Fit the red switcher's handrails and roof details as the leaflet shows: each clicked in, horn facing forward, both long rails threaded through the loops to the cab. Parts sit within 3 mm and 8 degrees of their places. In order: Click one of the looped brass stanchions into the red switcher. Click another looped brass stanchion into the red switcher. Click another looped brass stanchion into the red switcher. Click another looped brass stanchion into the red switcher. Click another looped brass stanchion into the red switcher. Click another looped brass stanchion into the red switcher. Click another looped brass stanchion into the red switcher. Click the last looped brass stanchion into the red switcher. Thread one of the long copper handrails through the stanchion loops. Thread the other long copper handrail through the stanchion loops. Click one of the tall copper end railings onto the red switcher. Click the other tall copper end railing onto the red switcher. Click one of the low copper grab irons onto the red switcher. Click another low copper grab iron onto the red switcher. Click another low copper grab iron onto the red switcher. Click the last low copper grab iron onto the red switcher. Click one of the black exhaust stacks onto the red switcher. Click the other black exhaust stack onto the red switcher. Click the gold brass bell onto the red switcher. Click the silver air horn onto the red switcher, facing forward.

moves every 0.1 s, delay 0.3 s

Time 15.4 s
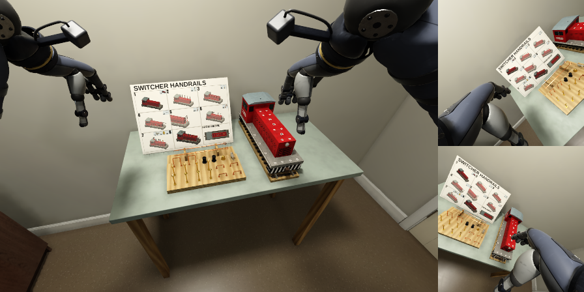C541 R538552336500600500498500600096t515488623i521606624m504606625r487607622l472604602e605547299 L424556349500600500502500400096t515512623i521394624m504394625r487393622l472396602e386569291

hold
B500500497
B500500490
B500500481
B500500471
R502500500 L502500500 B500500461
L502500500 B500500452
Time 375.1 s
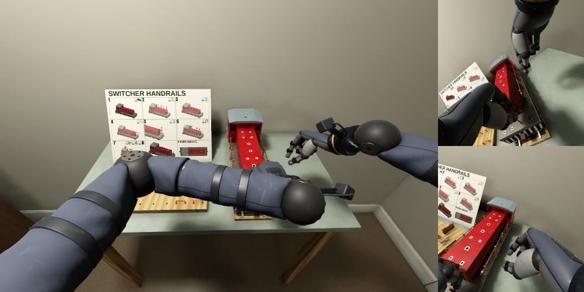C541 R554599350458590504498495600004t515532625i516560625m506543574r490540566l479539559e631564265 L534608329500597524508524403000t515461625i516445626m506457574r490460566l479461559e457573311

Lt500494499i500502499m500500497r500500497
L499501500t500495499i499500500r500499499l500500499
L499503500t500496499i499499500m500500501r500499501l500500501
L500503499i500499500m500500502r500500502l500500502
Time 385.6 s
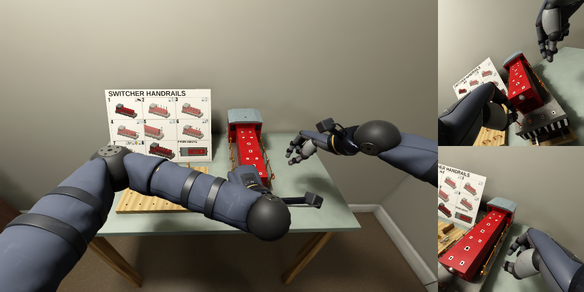C541 R554600350458590504498495600004t515532625i516560625m506543574r490540566l479539559e631564265 L518609329499594534514534407000t515462624i517447626m507456567r490458559l478459554e445571313

hold
hold
hold
hold
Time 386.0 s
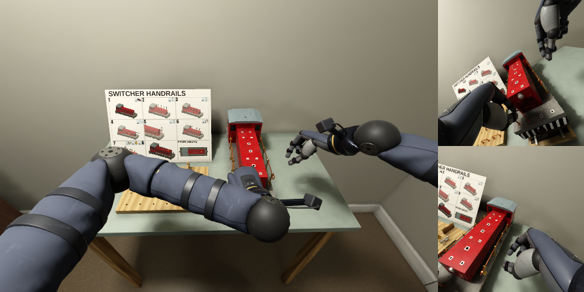C541 R554600350458590504498495600004t515532625i516560625m506543574r490540566l479539559e631564265 L518610329499594534514534407000t515461624i517447626m507456567r490458559l478459554e445571313

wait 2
L500501500t502494498i501506498m500500499r500500499
L500502500t502493498i501507498l500500499
Lm500500498
L500502500i501508497r500499499
hold
L499502500
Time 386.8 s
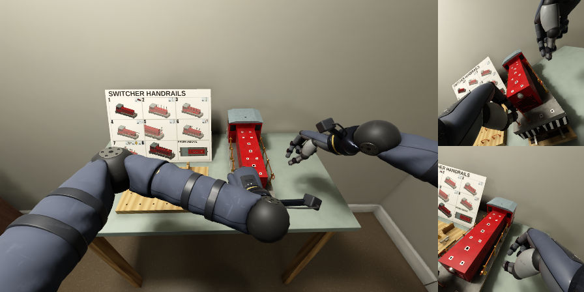C541 R554600350458590504498495600004t515532625i516560625m506543574r490540566l479539559e631564265 L518611329499594535514534407000t516461624i517447626m507456566r490458558l478459553e445571313

hold
hold
hold
hold
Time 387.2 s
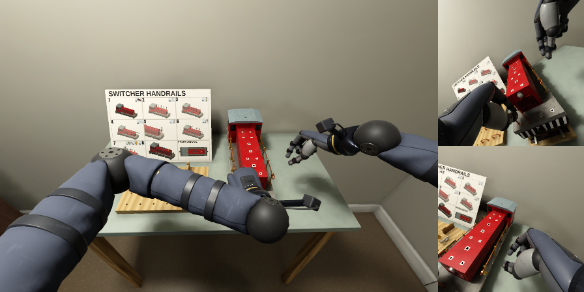C541 R554600350458591504498495600004t515532625i516560625m506543574r490540566l479539559e631564265 L518611329499594534514534407000t515461624i517448626m507456565r490457558l478459553e445572313

hold
Lt501497499i501503499
Lt499500500i500501500
Lt500502500i500499500
Lt500503500i499498500
Lt500504500i499496500
hold
Lt500501500i499495500m500500502r500500502l500500502
Lm500501505r500502504l501501504
Lt500501500m500500504r500500504l500501503
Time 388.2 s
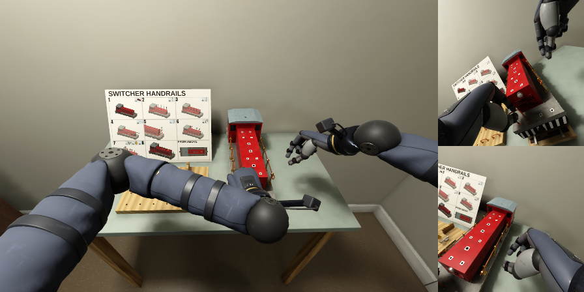C541 R554600350458590504498495600004t515532625i516560625m506543574r490540566l479539559e631564265 L518611329499594534514534407000t515464624i516445626m507456565r490457558l478459553e445572313

Lt500501500m500500502r500500502l500500503
Li500499500m500500502r500500502l500500502
hold
L500499499m500500502r499500502l500500501
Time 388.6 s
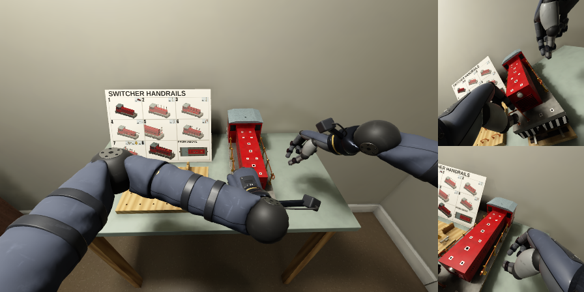C541 R554600350458590504498495600004t515532625i516560625m506543574r490540566l479539559e631564265 L518611329499594534514534407002t515466624i516441626m507456569r490458562l478460557e445572313

L500497499m500500502r499500502l500500501
L500494499499500500500m500500502
L500493500497500500500m500500502r500501501
L499494500494500500500m500500502l501501501e497493501
L499496500492500500500r500501501e496490502
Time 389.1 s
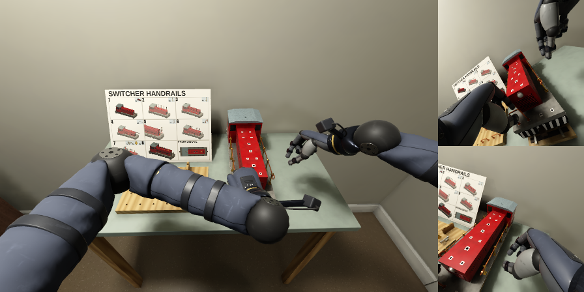C541 R554600350458590504498495600004t515532625i516560625m506543574r490540566l479539559e631564265 L518610329499594534514534407002t515466624i516440626m507457572r490458565l478460559e445571313

L500497500493500500500e497492502
hold
hold
L499500500
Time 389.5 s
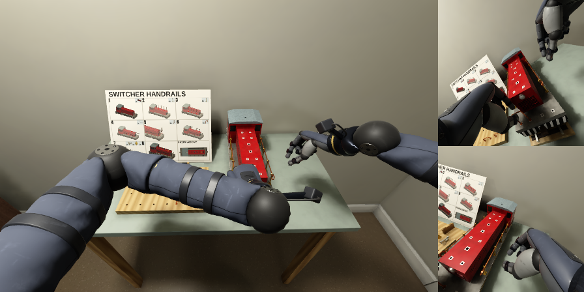C541 R554600350458591504498495600004t515532625i516560625m506543574r490540566l479539559e631564265 L518609329499597526514526404002t515466624i516440626m507457574r490459566l479461560e444569314

hold
hold
Lt500497501i501505500
Li501506500
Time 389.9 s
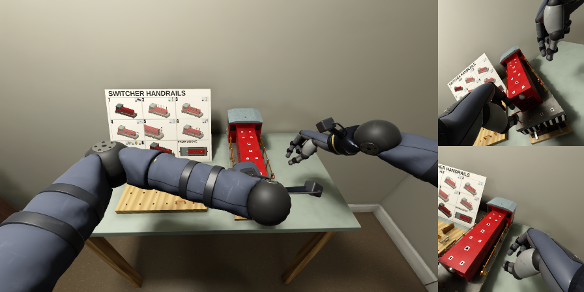C541 R554599350458590504498495600004t515532625i516560625m506543574r490540566l479539559e631564265 L518608329499597524514524404002t515466624i516440626m507457574r490460566l479461560e444568314

Lt500495500i501506500
Lt500494499i500506499
Lt500494499
Lt500496499i500504499
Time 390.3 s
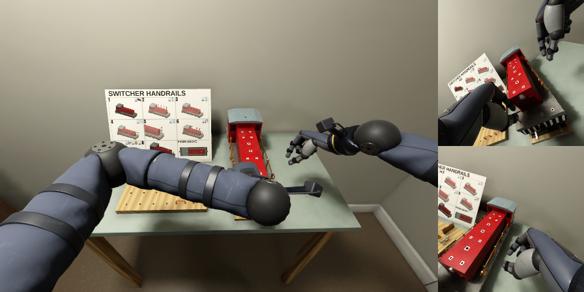C541 R554599350458590504498495600004t515532625i516560625m506543574r490540566l479539559e631564265 L518608329499597524514524404000t515463625i517445626m507457574r490460566l479461560e444568314

Lt501493498i502508498m500500497r500500497l500500498
L500501500l501500497e500496500
L500502500t500493498i501508497m500500497r500500497e500492501
L500502500i501508497m500500497r500500497l501499497e501491501
